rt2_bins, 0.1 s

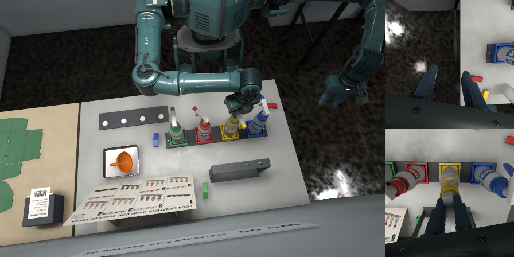R 425 32 248, 0 0 -100, -24 97 0, 15. L 434 375 254, 14 -4 -99, -26 -97 0, 40. Base. Camera 749 -167 1021, -34 3 -94, 13 99 -1

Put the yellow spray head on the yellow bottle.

0 128 128 127 128 128 128 236 128 128 128 128 128 128 162 128 128 128
